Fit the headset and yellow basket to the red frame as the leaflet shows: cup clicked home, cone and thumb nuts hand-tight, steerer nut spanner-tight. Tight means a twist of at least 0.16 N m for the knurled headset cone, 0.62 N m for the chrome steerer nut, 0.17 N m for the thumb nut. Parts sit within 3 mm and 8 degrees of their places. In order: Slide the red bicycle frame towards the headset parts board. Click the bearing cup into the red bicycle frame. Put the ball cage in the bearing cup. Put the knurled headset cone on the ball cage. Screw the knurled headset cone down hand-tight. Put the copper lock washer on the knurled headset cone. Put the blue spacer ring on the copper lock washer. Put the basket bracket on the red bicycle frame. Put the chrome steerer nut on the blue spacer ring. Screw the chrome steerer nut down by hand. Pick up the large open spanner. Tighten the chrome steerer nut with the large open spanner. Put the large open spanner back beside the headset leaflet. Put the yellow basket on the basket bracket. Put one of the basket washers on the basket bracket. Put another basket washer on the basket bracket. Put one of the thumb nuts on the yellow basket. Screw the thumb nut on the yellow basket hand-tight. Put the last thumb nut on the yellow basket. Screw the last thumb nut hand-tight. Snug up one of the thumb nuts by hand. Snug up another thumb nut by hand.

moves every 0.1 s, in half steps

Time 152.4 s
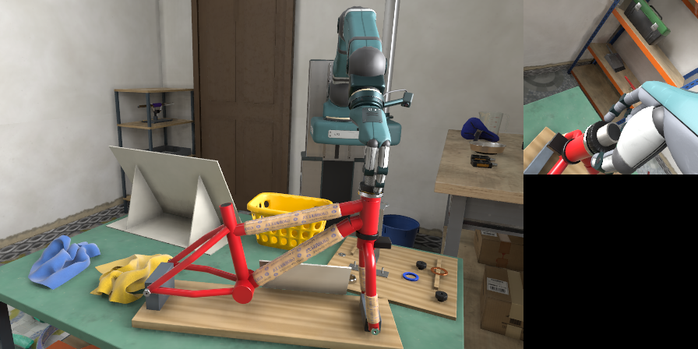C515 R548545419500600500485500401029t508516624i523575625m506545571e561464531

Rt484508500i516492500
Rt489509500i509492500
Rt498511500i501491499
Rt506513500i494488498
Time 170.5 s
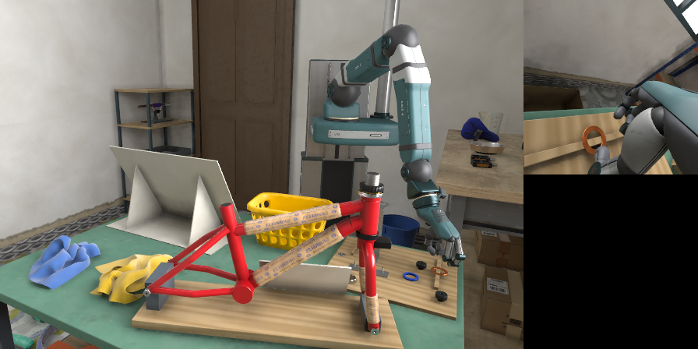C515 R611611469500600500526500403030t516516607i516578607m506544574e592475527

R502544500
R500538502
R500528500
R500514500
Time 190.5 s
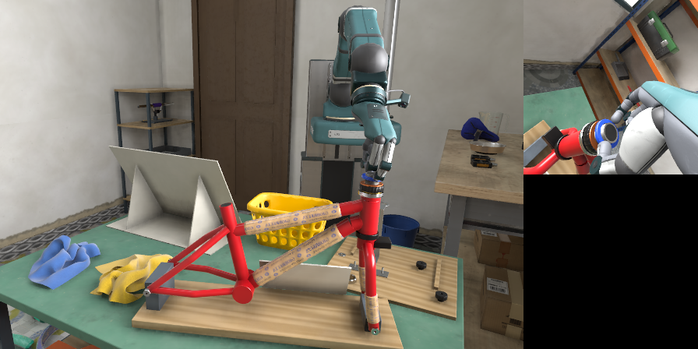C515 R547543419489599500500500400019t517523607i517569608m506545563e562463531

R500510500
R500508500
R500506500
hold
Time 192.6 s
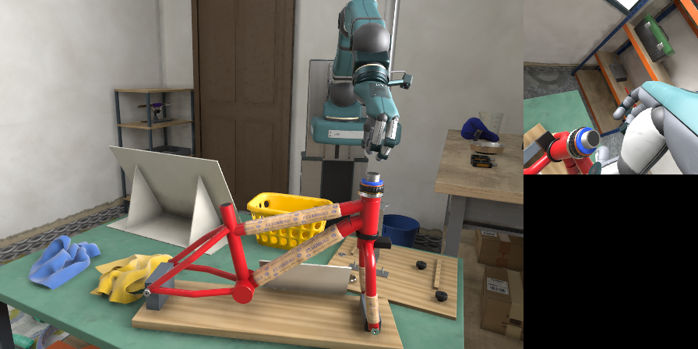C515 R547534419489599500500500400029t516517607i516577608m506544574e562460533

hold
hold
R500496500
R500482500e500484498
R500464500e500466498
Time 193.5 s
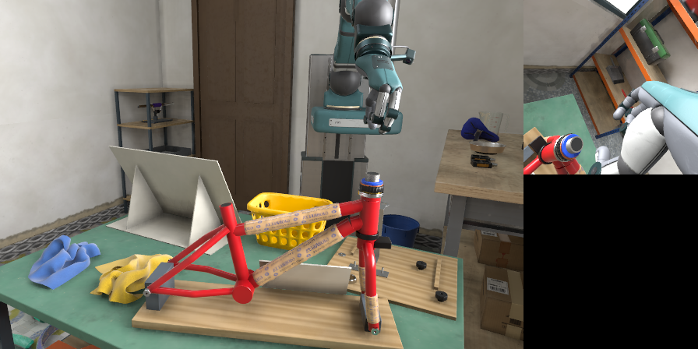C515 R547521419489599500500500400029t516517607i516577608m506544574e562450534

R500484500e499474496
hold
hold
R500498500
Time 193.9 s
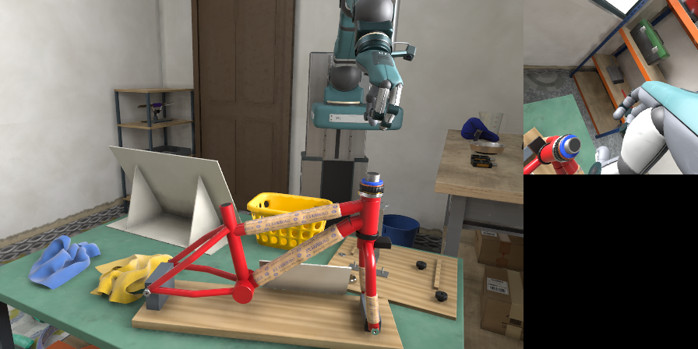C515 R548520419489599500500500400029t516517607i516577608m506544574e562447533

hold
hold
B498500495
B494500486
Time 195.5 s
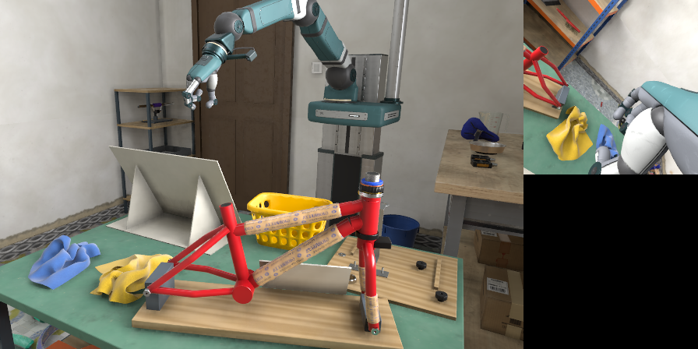C515 R455520499491599506445500416029t516517607i516577608m506544574e531447583

B469502430
B472502435
R500500500 B475502441
B479501451
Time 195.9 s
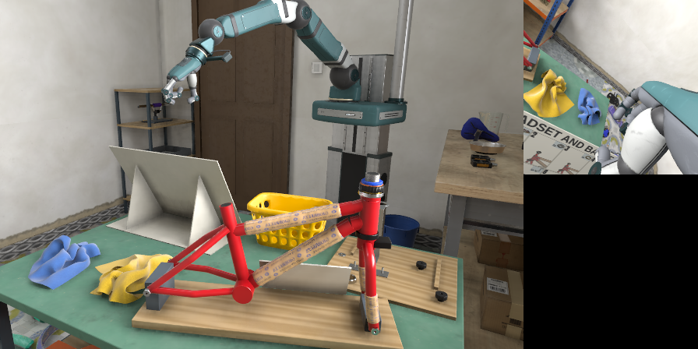C515 R437520534492599507431500428029t516517607i516577608m506544574e527447604

R502500498 B483501462
B488501472
B493501482
R500500498 B499501492
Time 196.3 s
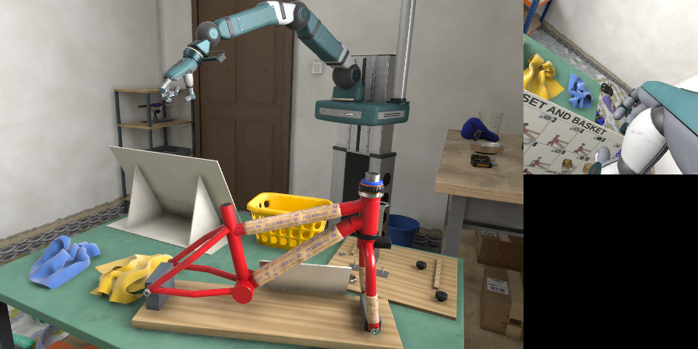C515 R433520547493599508426500433029t516517607i516577608m506544574e527447613

B508501494
B521500490
B535500482
B547499475
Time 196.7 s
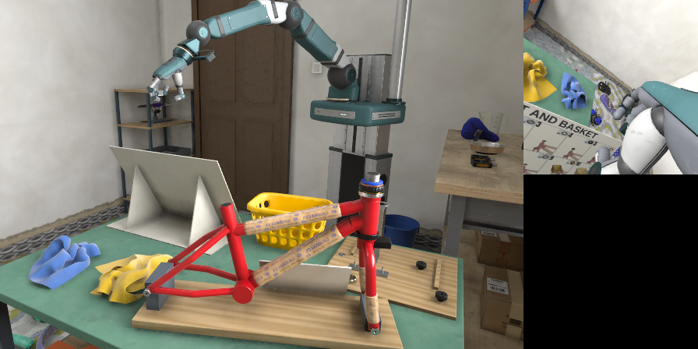C515 R422520545493599508424500435029t516517607i516577608m506544574e520447610

B556499472
B562498469
R500500500 B565498469
B565498469
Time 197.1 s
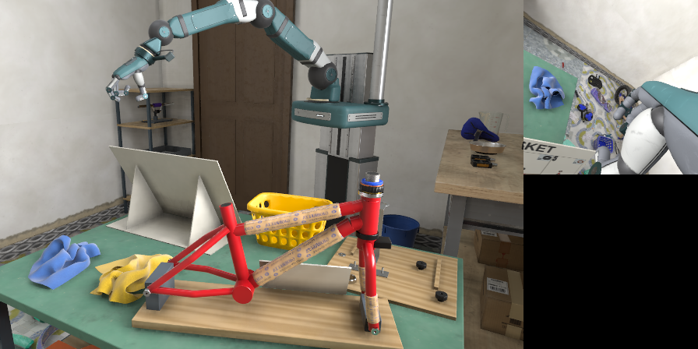C515 R392520545494599509419500442029t516517607i516577608m506544574e496447601

B562498472
B555498474
B546499479
B534499485
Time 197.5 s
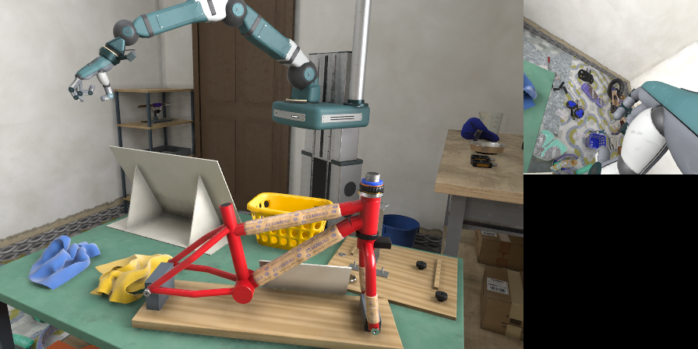C515 R366520546495599509415500447029t516517607i516577608m506544574e473447595

R504498499 B521499490
R504496501 B508500498
B501500510
B499500523
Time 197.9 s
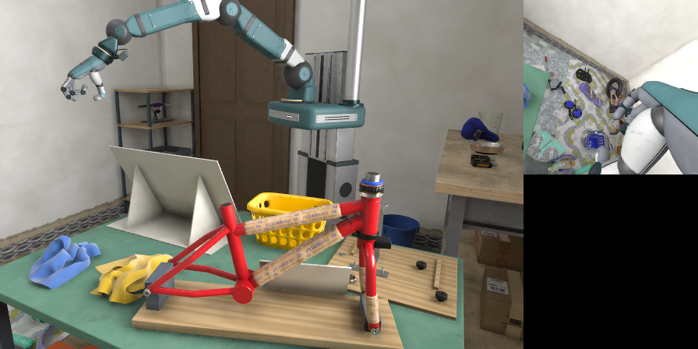C515 R364520544494599509415500447029t516517607i516577608m506544574e468447593

R502500498 B500500536
B500500548
R502500498 B500500558
R504498499500498500500 B499500566
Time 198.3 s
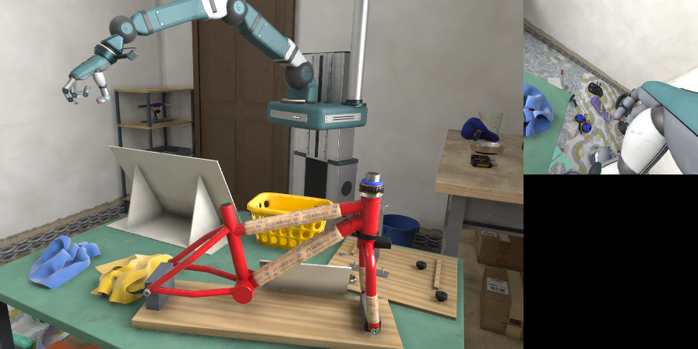C515 R378520518493599508424500435029t516517607i516577608m506544574e473447583

B499500572
R500500500 B500500577
R500500500500500500500 B500500579
B500500579
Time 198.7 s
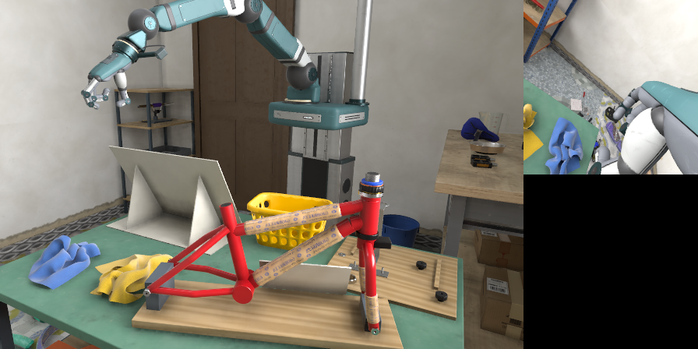C515 R407520484492599507440500420029t516517607i516577608m506544574e484447569

B500500577
B500500572
B500500564
B500500556
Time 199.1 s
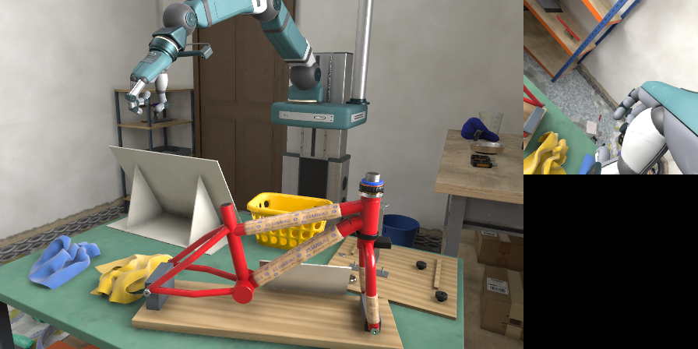C515 R438520459490599505458500409029t516517607i516577608m506544574e498447557

R498498500 B500500546
B500500533
R498500500 B500500519
R498502502
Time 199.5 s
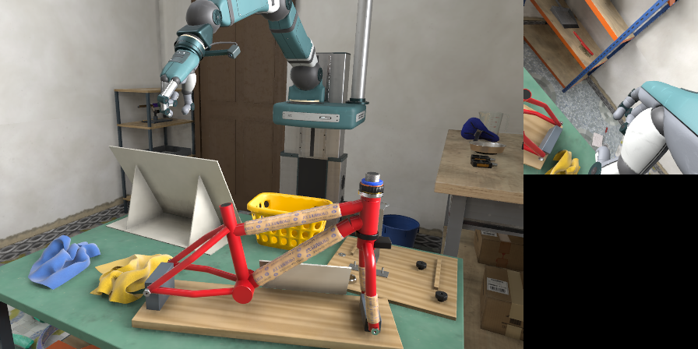C515 R453520451490599504466500406029t516517607i516577608m506544574e505447553

R496500503
hold
hold
hold
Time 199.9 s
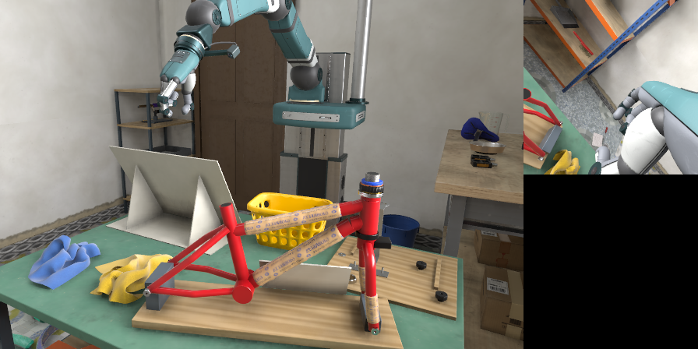C515 R452520451490599504466500406029t516517607i516577608m506544574e505447553

R513506505503506493500
R527512511505510487500
R542518516508516480500
R553522519509522476500
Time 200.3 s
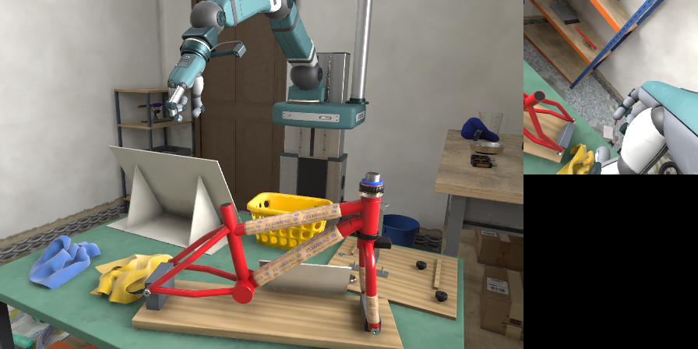C515 R459523454501600509458508410029t516517607i516577608m506544574e507446553

R560524522511524475500
R560524522513526475500
R560526522515526474500
R562528522515526476500
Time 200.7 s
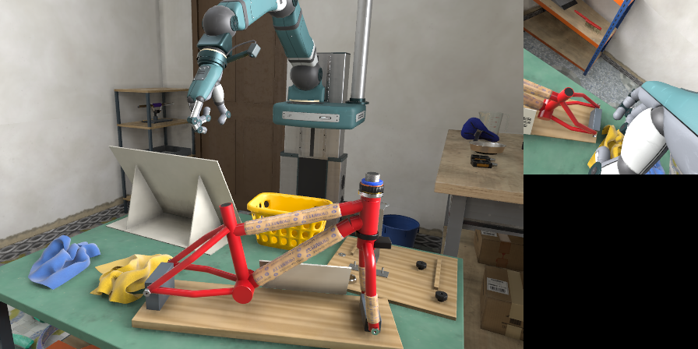C515 R471527458519597515446523419029t516517607i516577608m506544574e510445553

R564528521516526478500
R564526521518528480500
R566528523518528480500
R564530523519528484500
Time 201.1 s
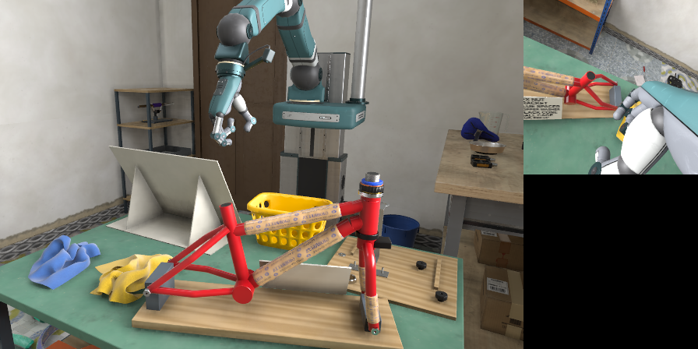C515 R487534464538590521435542437029t516517607i516577608m506544574e513444551

R566530523521528483500
R567530525521528485500
R567528525522528487500
R567528525523528491500
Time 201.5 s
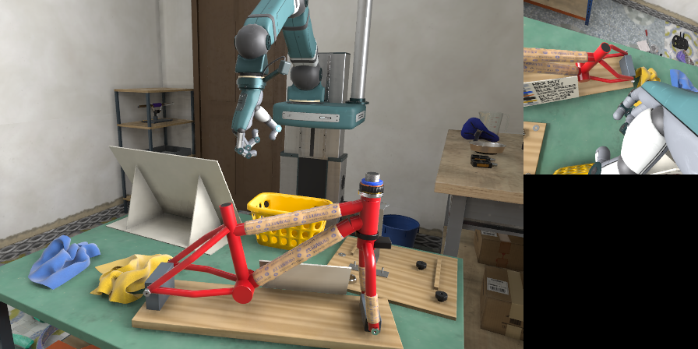C515 R501540469552582525429557459029t516517607i516577608m506544574e517445549

R568530524525528493500
R569530526525528495500
R571530526526528497500
R571530526526528499500
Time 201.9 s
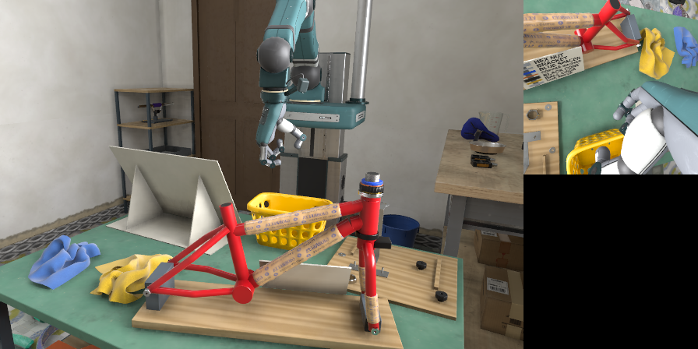C515 R516546474560575527425565486029t516517607i516577608m506544574e522447546

R571530526527526501500
R571530528528524504500
R573532528530524506500
R573530528529524510500
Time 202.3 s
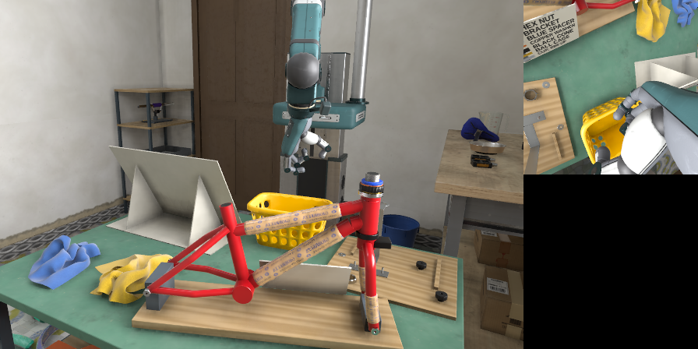C515 R532552480563571531423562513029t516517607i516577608m506544574e529452542

R575530527529522512500
R575530525528520515500
R573530526526518517500
R573530526526518519500
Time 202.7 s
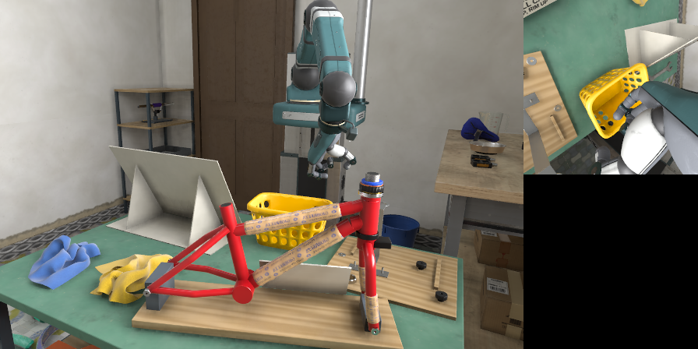C515 R548559486559572535420548536029t516517607i516577608m506544574e538458538

R573530528527516523500
R573528526526514525500
R573528526522512526500
R573528526520510528500
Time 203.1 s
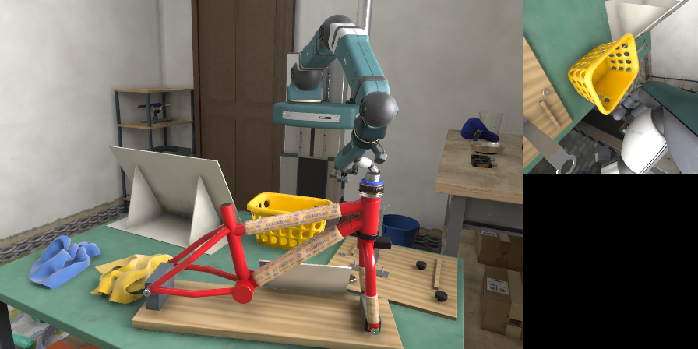C515 R564565492550576543418525551029t516517607i516577608m506544574e550469534

R568528524520510528500
R564526521518508529500
R550522516513506524500
R535514513510504516500
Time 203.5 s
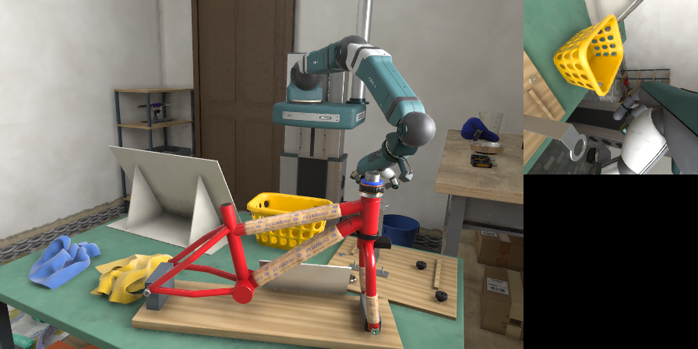C515 R576570496536579549418503557029t516517607i516577608m506544574e560482533

R516508507506502509500
hold
hold
hold
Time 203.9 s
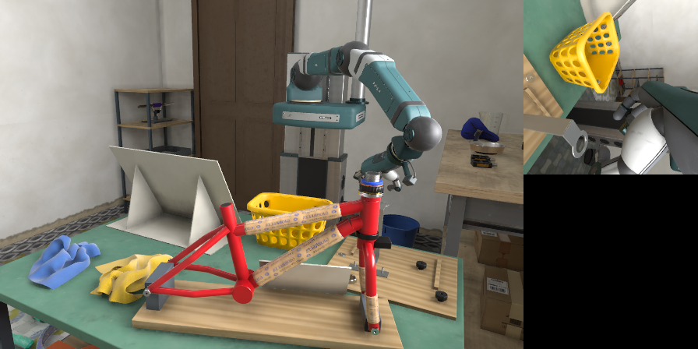C515 R577571497535579551418500557029t516517607i516577608m506544574e562486533

R500498500
hold
Rt500500501i499501502
R498500500t502496508i499507510
Rt503487515i499517516
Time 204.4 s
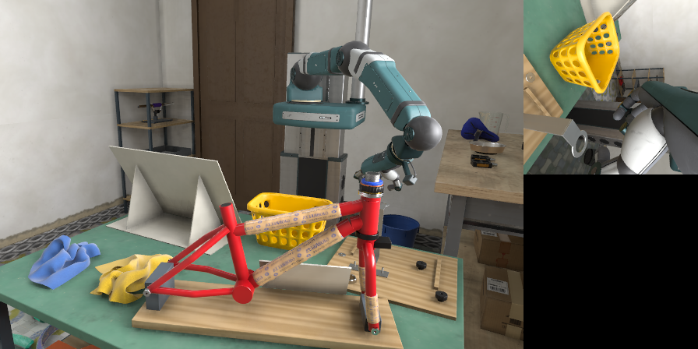C515 R577570497535579551418500557031t516516609i515579611m506544574e562486533

Rt498477515i500522514
Rt497477509i500517507
Rt499484502i501508501
Rt500494500i501505499
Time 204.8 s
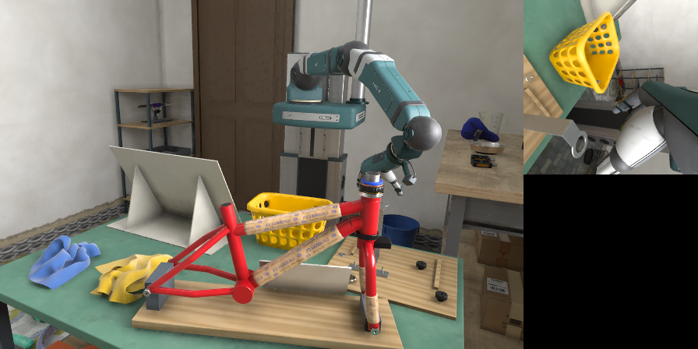C515 R577570497535579551418500557068t515491624i515603625m506544574e562486533

Rt500497499
hold
Ri500502499
hold
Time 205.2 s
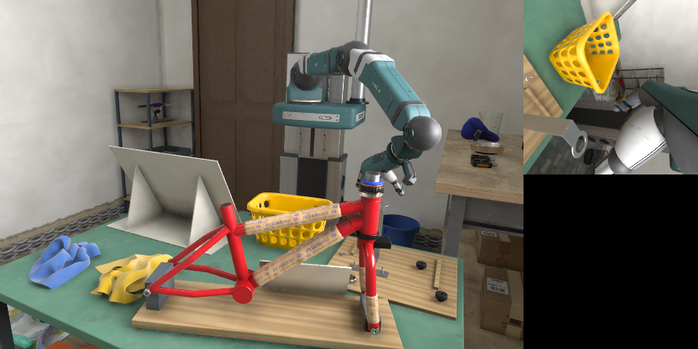C515 R577570497535579551418500557071t515488623i516605624m506544574e562486533

hold
hold
hold
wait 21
R505522503496500501500t500517501i500489500
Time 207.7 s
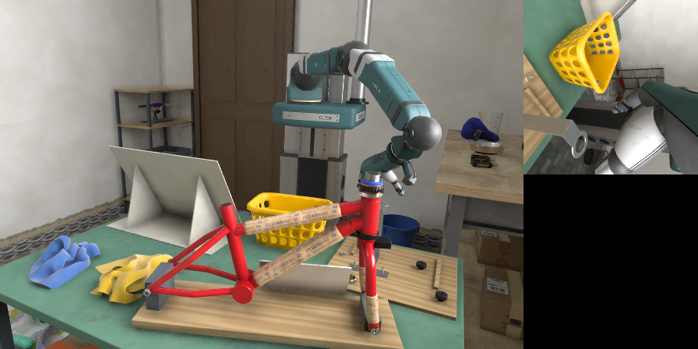C515 R577570497535579551418500557070t515488623i516602625m506544574e562486533

R509544506495500503500
R509556506495500503500t500516501i500489500
R507558503t500514500i500490499
R503554504t499508500i499489500
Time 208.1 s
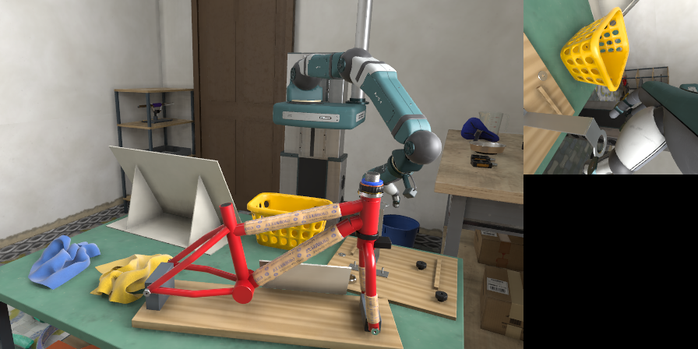C515 R579581498534581548418500557045t515507624i516589625m506544574e564492533

R500542502498500500500t500507500i500495500
R500524500t500500501i500499500
Rt500506500i500495500
Rt500502500i500497500
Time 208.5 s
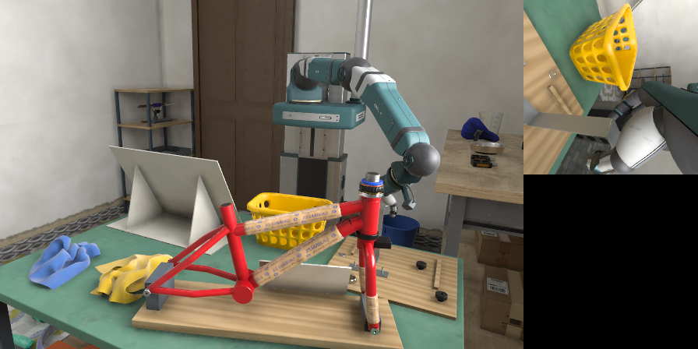C515 R579587498533581548418500557036t515512625i515582625m506544574e564497532

Rt500506499i500493500m500500499
Rt500503500m500500501
Rt500504500i500495500
Rt500503500i500495500
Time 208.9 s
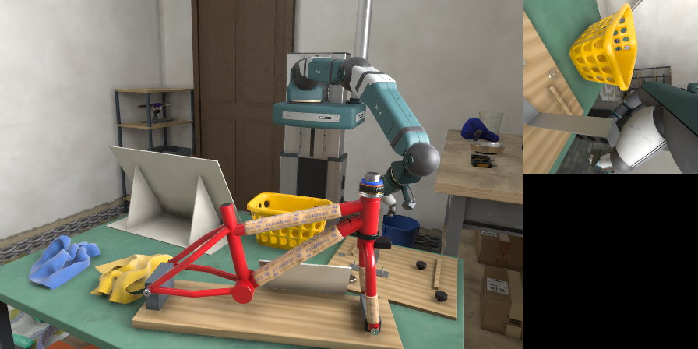C515 R579587498533581547418501557027t515518624i515575625m506544574e564496532

Rt500504500i500496500
Rt500504500i500495500
Rt500504500i500496500
Rt500504500i500496500
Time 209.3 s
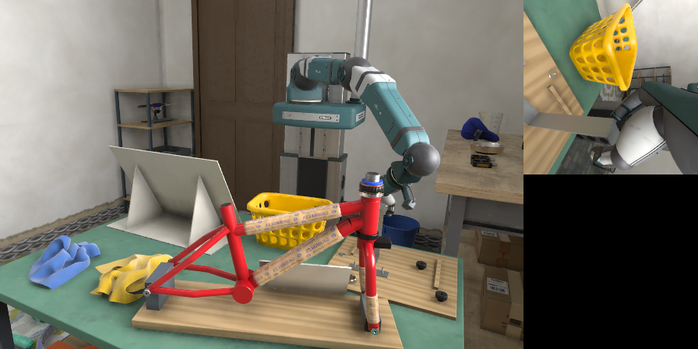C515 R579587498533581547418501557020t515522624i516570625m506544575e564496532

Rt500504500i500495500
Rt500504500
Rt500504500i500495500
Rt500504500i500495500
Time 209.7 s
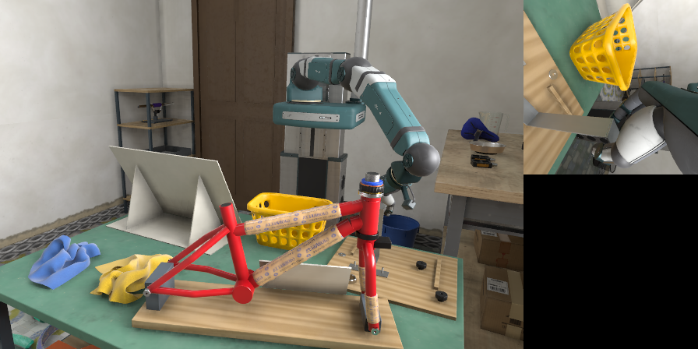C515 R579587498533581547418501557013t515526624i516565625m506544575e564496532

Rt500504500i500495500
Rt500504500i500495500
Rt499504500i500495500
Rt500505500i501495500
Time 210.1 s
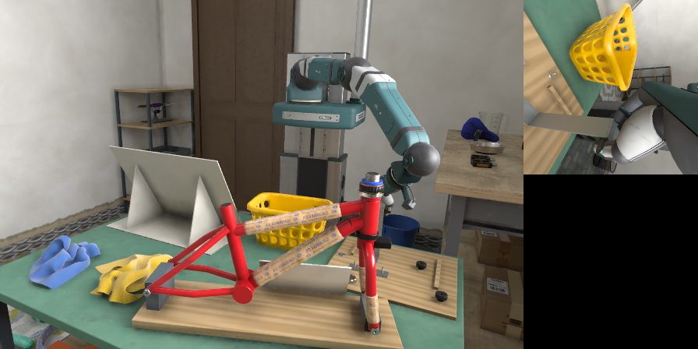C515 R579587498533581547418501557006t515531624i516559626m506544575e564496532

Rt500505500i501495500
Rt500505500i501495500
Rt500503499i500497499
Rt501512496i502487495m500500498
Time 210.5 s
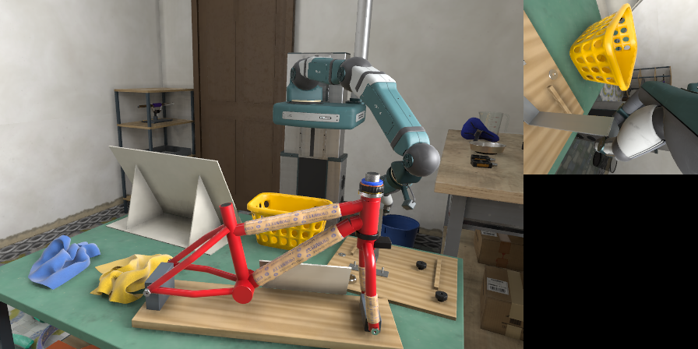C515 R579587498533581547418501557002t515534625i516556626m506544575e564496532

Rt503522492i504478490m500500497
Rt503525489i504477488
Rt503521491i504483491m500500497
Ri504483491m500500497
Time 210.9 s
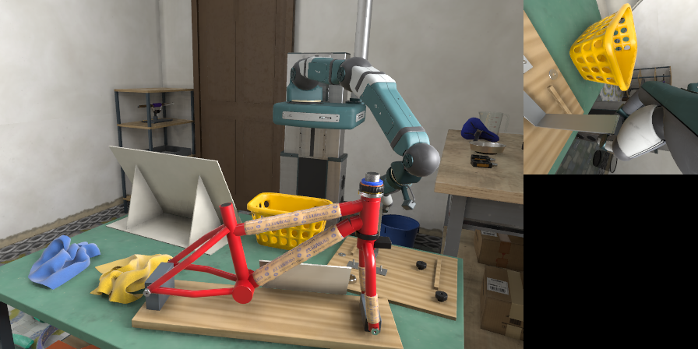C515 R579587498534581547418501557000t515540623i517549623m506544571e564496532

Rm500500497
Rm500500497
Rt503520491m500500497
Rm500500497
Rt502514495i502488495m500500497
Rt502506498i501495498m500500497
R500498500m500500497
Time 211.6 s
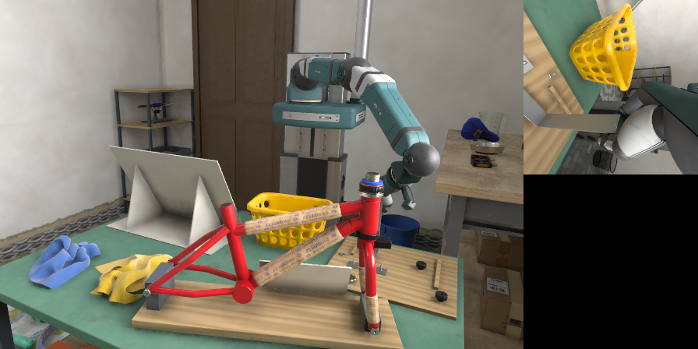C515 R579587498534581548418501557000t515540623i517550624m507544565e564497532

Rt502507498m500501498
Rm500501498
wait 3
Ri501494498
hold
hold
Rt502508498
hold
hold
Rt502508497i501493497
hold
hold
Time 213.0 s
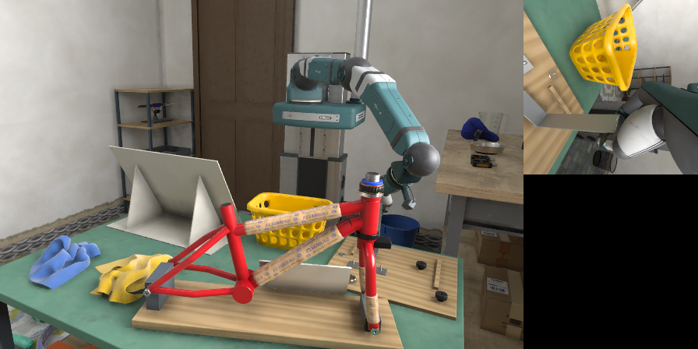C515 R579587498534581547418501557000t515540623i517551624m507545562e564496532

R497488495500502500500i501493498
R494478489
R493472487500502500500
R493470487500502500500t502509497i501491496
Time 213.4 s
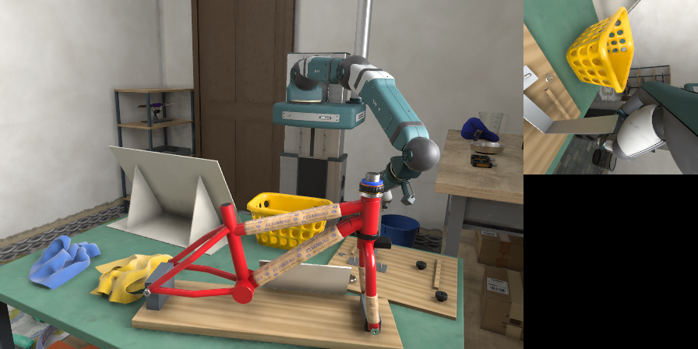C515 R578583496534581547419500558000t516540623i517551625m507545562e563495532

R493466485500504500500t503512496i502489495
R493464485t503515494i503486494
R493466485t503517493i503485493
R493470487500502500500t502519492i501482491
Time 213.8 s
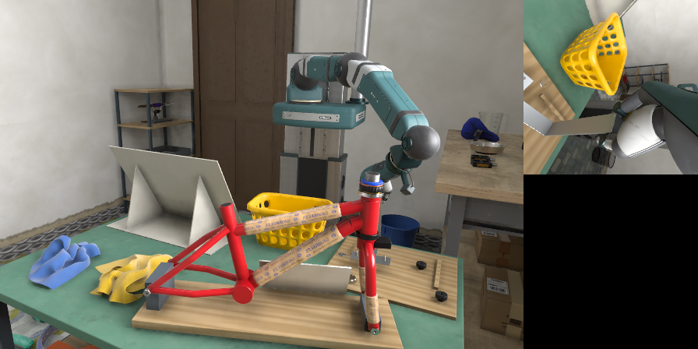C515 R577576493535581547420501559000t517540623i523549624m507545562e562493532

R496482493t502521490i498480489
Rt504521491i502480490
R500498502i503481490
Rt505521491
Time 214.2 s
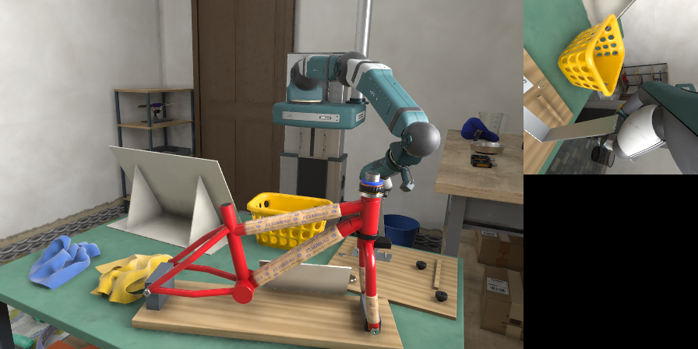C515 R576574492535581547420500560000t515541623i518549624m507545562e561493532

hold
R500496500
R500476498
R500450498497498496500
